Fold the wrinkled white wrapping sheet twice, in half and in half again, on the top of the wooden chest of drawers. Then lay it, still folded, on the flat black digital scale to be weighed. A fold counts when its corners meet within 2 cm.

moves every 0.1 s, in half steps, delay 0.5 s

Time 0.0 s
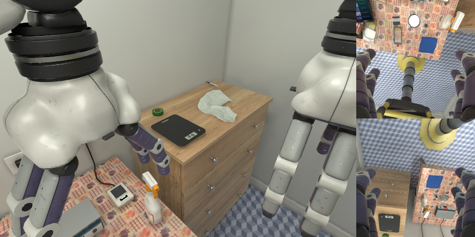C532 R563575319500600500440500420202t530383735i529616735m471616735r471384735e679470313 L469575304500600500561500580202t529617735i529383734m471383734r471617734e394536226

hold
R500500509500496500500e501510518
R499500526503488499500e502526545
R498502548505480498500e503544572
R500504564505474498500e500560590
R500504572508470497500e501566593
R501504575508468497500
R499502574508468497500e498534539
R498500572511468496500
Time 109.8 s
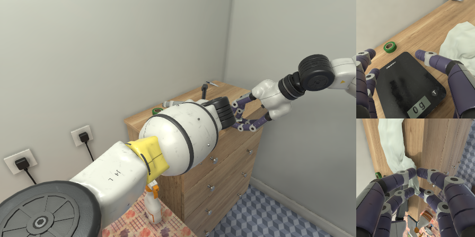C532 R566613431454578541558562447000t530491735i529514736m471508736r471486735e717548354 L513615445478550584596525510101t529510733i529383735m471383735r471617735e462563279

R473486525481502474500
R471488524481500474500
R470490526481500474500e371480527
R472494527481502474500
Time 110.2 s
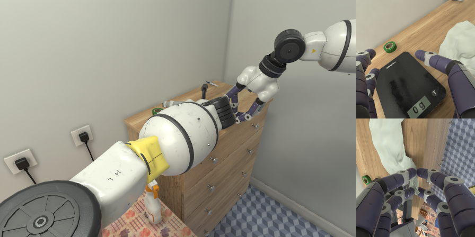C532 R562608435469591526568540438000t530491735i529514736m471508736r471485735e697532361 L513615445478550584596525510101t529510733i529383735m471383735r471617735e462562279

R472496527482502476500 Lt500501500
R470498526488500479500
R471500524490500482500e398536517
R474504523496500489500e434560525
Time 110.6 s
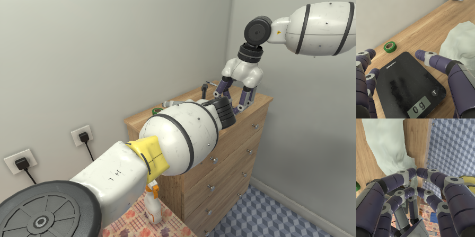C532 R557605439487599510573517434000t530491735i529514736m471508736r471485735e671522367 L513615445478550584596525510101t529510733i529383735m471383735r471617735e462562279

R481512522e468562523
R492508514
hold
hold
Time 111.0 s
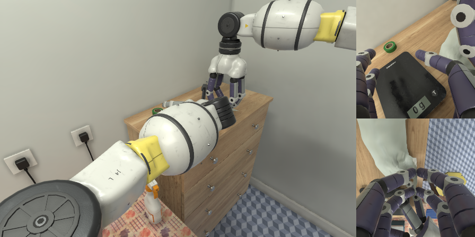C532 R551604444502600496574496433000t530491735i529514736m471508736r471485735e644522372 L513615445478550584596525510102t529511733i529383735m471383735r471617735e462562279

hold
hold
hold
hold
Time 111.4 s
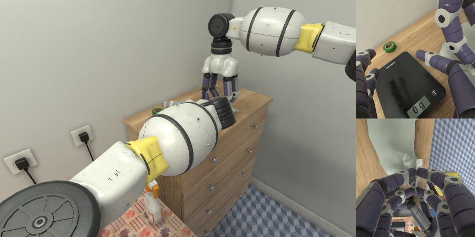C532 R548605447505600494574493433000t530491735i529514736m471508736r471485735e633533376 L513615445479550584596525510102t529511733i529383735m471383735r471616735e461563279

hold
hold
hold
hold
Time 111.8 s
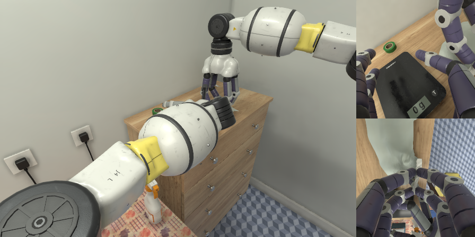C532 R548605447505600495574493433000t530491735i529514736m471508736r471485735e634533376 L513615445479550584596525510102t529511733i529383735m471383735r471616735e461563279

hold
hold
hold
hold
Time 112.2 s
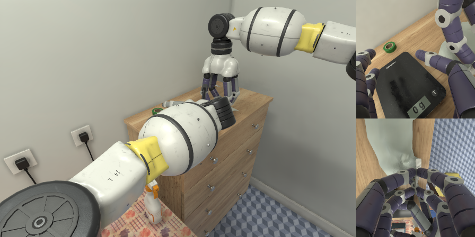C532 R548605447505600495574493433000t530491735i529514736m471508736r471485735e634533376 L513615445479550584596525510102t529511733i529383735m471383735r471616735e461563279

hold
hold
hold
hold
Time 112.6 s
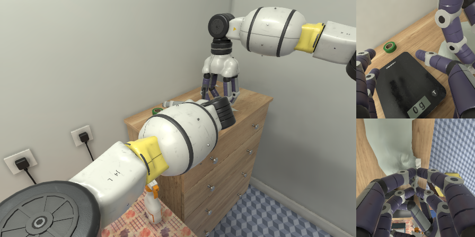C532 R548605447505600495574493433000t530491735i529514736m471508736r471485735e634533376 L513615445479550584596525510102t529511733i529383735m471383735r471616735e461563279

hold
hold
hold
hold
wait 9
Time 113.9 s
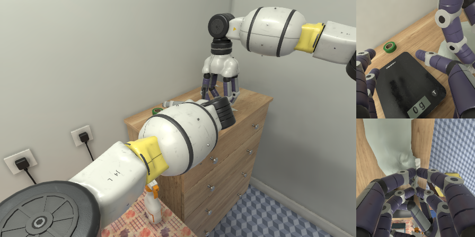C532 R548605448505600495574493433000t530491735i529514736m471508736r471485735e634533376 L513615445479550584596525510102t529511733i529383735m471383735r471616735e461563279

hold
hold
hold
hold
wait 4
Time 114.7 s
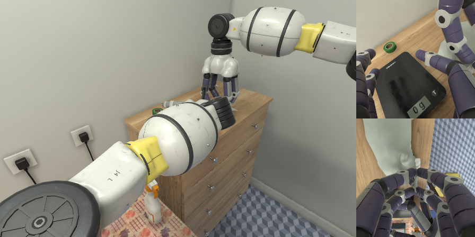C532 R548605448505600495574493433000t530491735i529514736m471508736r471485735e634533376 L513615445479550584596525510102t529511733i529383735m471383735r471617735e461563279

hold
hold
hold
hold
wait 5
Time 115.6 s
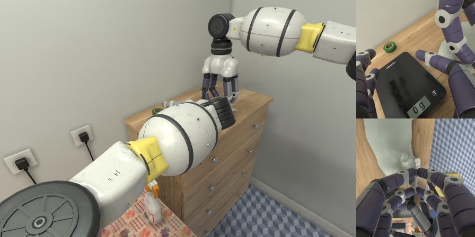C532 R548605448505600495574493433000t530491735i529514736m471508736r471485735e634533376 L513615445479550584596525510102t529511733i529383735m471383735r471616735e461563279

hold
hold
hold
hold
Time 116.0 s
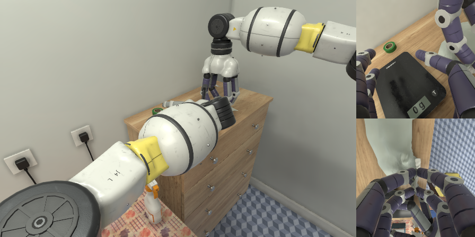C532 R548605447505600495574493433000t530491735i529514736m471508736r471485735e634533376 L513615445479550584596525510102t529511733i529383735m471383735r471616735e461563279

hold
hold
hold
hold
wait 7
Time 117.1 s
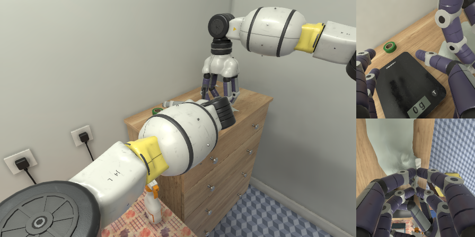C532 R548605447505600495574493433000t530491735i529514736m471508736r471485735e634533376 L513615445479550584596525510102t529511733i529383735m471383735r471616735e461563279

hold
hold
hold
hold
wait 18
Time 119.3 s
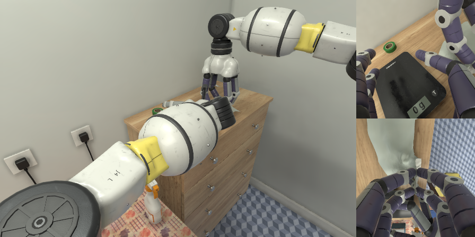C532 R548605447505600495574493433000t530491735i529514735m471508736r471485735e634533376 L513615445479550584596525510102t529511733i529383735m471383735r471616735e461563279

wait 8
R491502509503500503500
R484506517504500506500
R480510519507500508500
R480512519509500509500e513492500
R483514519508500510500 Le500506500
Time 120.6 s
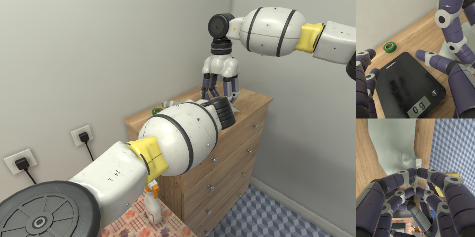C532 R548605448505600495574493433000t530491735i529514735m471508736r471485735e634533376 L513615445479550584596525510102t529511733i529383735m471383735r471616735e461563279

R481516518508500510500
R483522519507502508500
R481518518507502508500
R483522514506500507500
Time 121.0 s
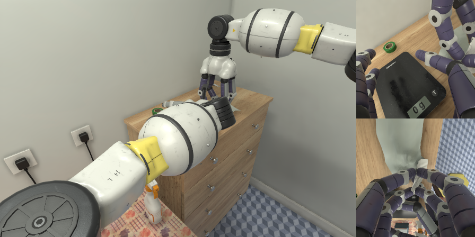C532 R544607451501600499574499433000t530491735i529514735m471508736r471485735e633534376 L513615445479550584596525510102t529511733i529383735m471383735r471617735e461562279

R488520512504500506500
R492514507
R498504504503500503500
R500498500
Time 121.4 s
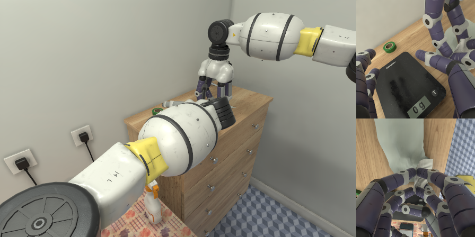C532 R540611456496600504573506432000t530491735i529514735m471508736r471485735e635535377 L513615445479550584596525510102t529511733i529383735m471383735r471616735e461563279

hold
hold
hold
hold
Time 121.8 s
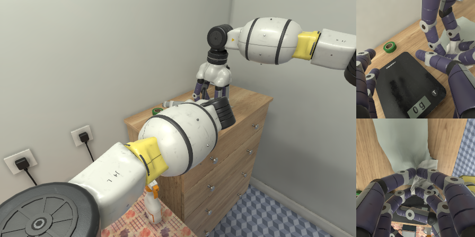C532 R538615458493600506573510432000t530491735i529514735m471508736r471485735e634537377 L513615445479550584596525510102t529511733i529383735m471383735r471616735e461563279

hold
hold
hold
hold
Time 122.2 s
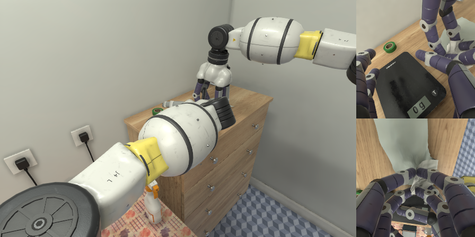C532 R538614458492599507573511433000t530491735i529514735m471508736r471485735e636536377 L513615445479550584596525510102t529511733i529383735m471383735r471616735e461563279

hold
hold
hold
hold
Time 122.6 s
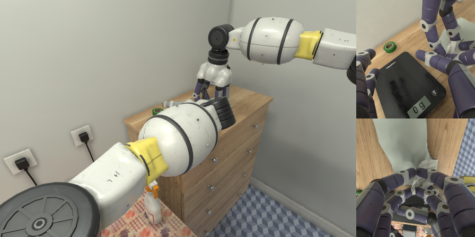C532 R538614458492599507573511433000t530491735i529514735m471508736r471485735e636536377 L513615445479550584596525510102t529511733i529383735m471383735r471616735e461563279

hold
hold
hold
hold
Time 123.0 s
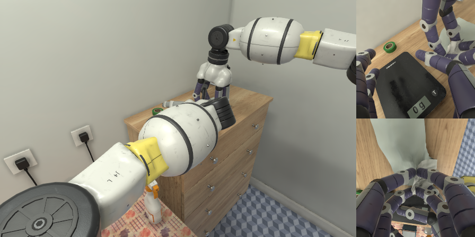C532 R538614458492599507573511433000t530491735i529514735m471508736r471485735e636536377 L513615445479550584596525510102t529511733i529383735m471383735r471616735e461563279

hold
hold
hold
hold
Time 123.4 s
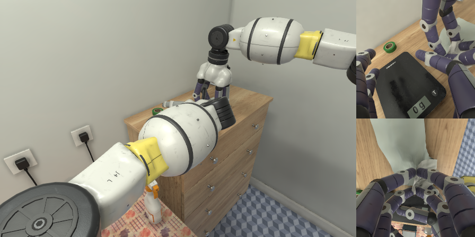C532 R538614458492599507573511433000t530491735i529514735m471508736r471485735e636536377 L513615445479550584596525510102t529511733i529383735m471383735r471616735e461563279

hold
hold
hold
hold
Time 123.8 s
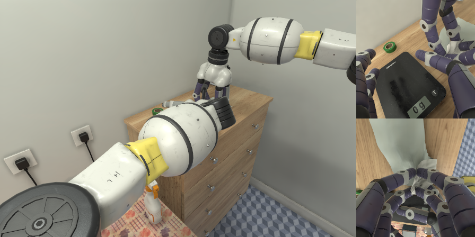C532 R538614458492599507573511433000t530491735i529514735m471508736r471485735e636536377 L513615445479550584596525510102t529511733i529383735m471383735r471616735e461563279

hold
hold
hold
hold
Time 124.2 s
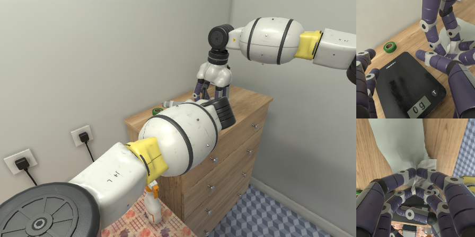C532 R538614458492599507573511433000t530491735i529514735m471508736r471485735e636536377 L513615445479550584596525510102t529511733i529383735m471383735r471616735e461563279

hold
hold
hold
hold
hold
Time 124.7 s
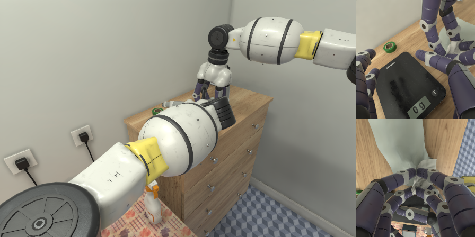C532 R538614458492599507573511433000t530491735i529514735m471508736r471485735e636536377 L513615445479550584596525510102t529511733i529383735m471383735r471616735e461563279

hold
hold
hold
hold
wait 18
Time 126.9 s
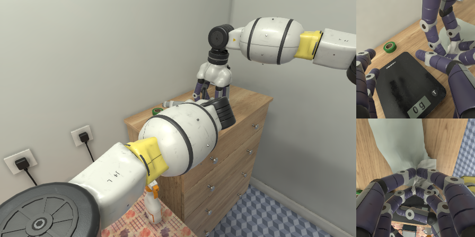C532 R538614458492599507573511433000t530491735i529514735m471508736r471485735e636536377 L513615445479550584596525510102t529511733i529383735m471383735r471616735e461563279

hold
hold
hold
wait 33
R503494499498498499500
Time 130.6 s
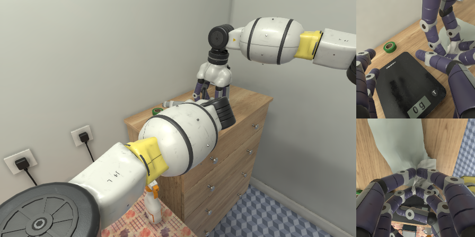C532 R538614458492599507573511433000t530491735i529514735m471508736r471485735e636536377 L513615445479550584596525510102t529511733i529383735m471383735r471616735e461563279

R506488496
R509482495497498497500
R514478493497498497500
R514476489497496497500
R517476488495496496500
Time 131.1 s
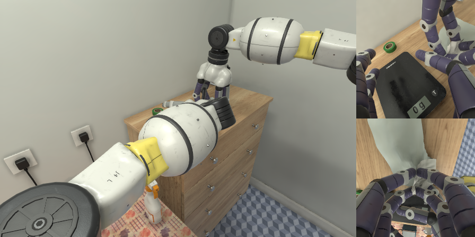C532 R538614458492599507573511433000t530491735i529514735m471508736r471485735e636536377 L513615445479550584596525510102t529511733i529383735m471383735r471616735e461563279

R515478487494498493500
R515480487494498493500
R516480485494498493500
R516482485494498495500
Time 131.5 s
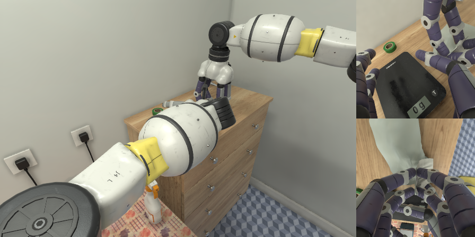C532 R540611456494600505575508434000t530490735i529514735m471508736r471485735e636535377 L513615445479550584596525510102t529511733i529383735m471383735r471616735e461563279

R511486485495498496500
R509490489497500497500
R505494494497500497500
hold
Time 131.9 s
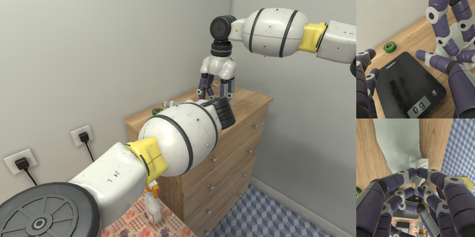C532 R544606453497600502576503436000t530490735i529514735m471508736r471485735e636532376 L513615445479550584596525510102t529511733i529383735m471383735r471617735e461563279

hold
hold
hold
hold
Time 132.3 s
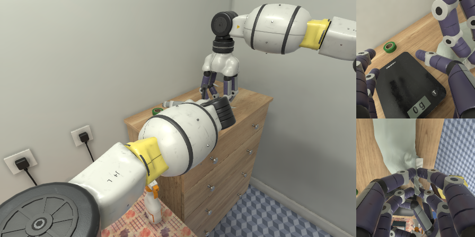C532 R547603450500600500577500436000t530490735i529514735m471508736r471485735e637530375 L513615445479550584596525510102t529511733i529383735m471383735r471617735e461563279

R500500500
hold
hold
hold
hold
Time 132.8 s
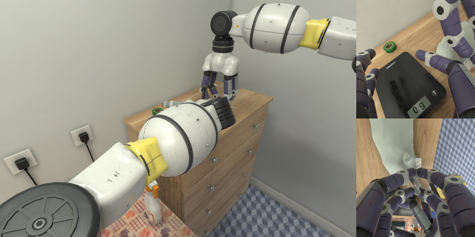C532 R547603450501600499577498436000t530490735i529514735m471508736r471485735e636530375 L513615445479550584596525510102t529511733i529383735m471383735r471617735e461563279

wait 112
L501494489
L498486475
L494472460
L492462450
L499464449498504499500
L508476453498506499500
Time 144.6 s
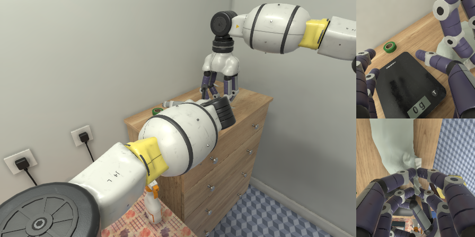C532 R547603450501600499577498436000t530490735i529514735m471508736r471485735e636530375 L513615445479550584596525510102t529511733i529383735m471383735r471617735e461563279

R502498501 L515488456501514498500
R506498501500498500500 L524494458504524495500
R508496502500496500500 L526498457507530494500
R512496503500494500500 L529500456507532494500
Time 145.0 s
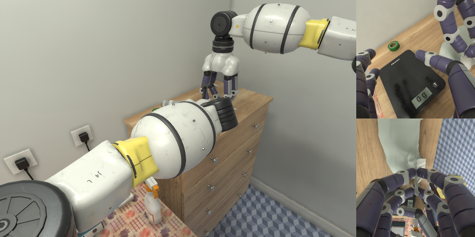C532 R547603450501600499577498436000t530490735i529514735m471508736r471485735e636530375 L512609437478549584596525510102t529511733i529383735m471383735r471617735e454558276

R514496504499494502500 L530500459505532494500
R514498504499494502500 L531500461506532492500
R514498504499494502500 L532502464506532492500
R512498503500494500500 L531502470505532494500
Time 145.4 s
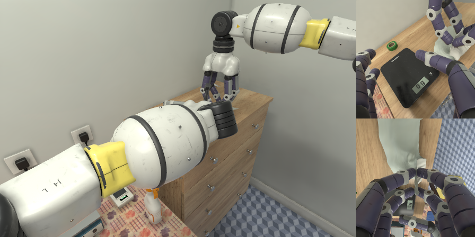C532 R548603450501600499578499437000t530490735i529514735m471508736r471485735e637530375 L517606425491547588597523497102t529511733i529383735m471383735r471617735e437557269

R510496502500496500500 L538502480503532493500t500499500
R508498502 L544506485502532492500e482500487
L551510495502530492500
R502500501 L561512501502530492500
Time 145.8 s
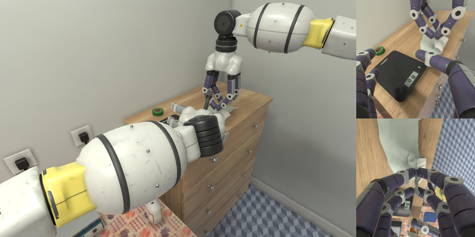C532 R550603451501600499580499440000t530490735i529514735m471508736r471485735e639530375 L523606417511542590596521479102t529511733i529383735m471383735r471617735e427560264

L567518508502532492500
L563516511502530495500e537460519
Re505504502 L552512511502524495500
L538506509502516496500
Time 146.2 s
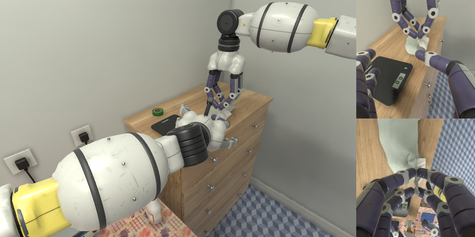C532 R552602451500600500582500443000t530490735i529514735m471508736r471485735e641530375 L533606412532539586589518459102t529510733i529383735m471383735r471617735e420562260

L520506505501508498500
hold
hold
hold
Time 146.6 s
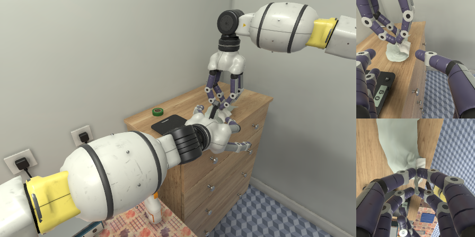C532 R553602452500600499582499443000t530490735i529514735m471508736r471485735e641530375 L547610413552536577579514440101t529510733i529383735m471383735r471617735e425559263

hold
Lt500511501i500500499
Lt500511500i500506502
Lt500521506i500516505
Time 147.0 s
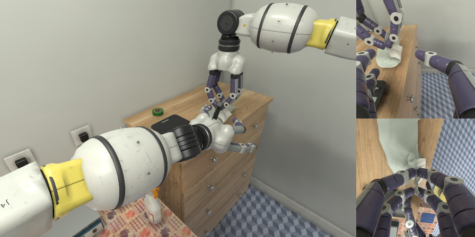C532 R553602452500600499582499443000t530490735i529514735m471508736r471485735e641530376 L553611414559534573574513434101t529510733i529383735m471383735r471617735e430555265

Lt500523505i500516505
Lt500523504i500516504
Lt500524503i500516504
Lt500524502i500516503
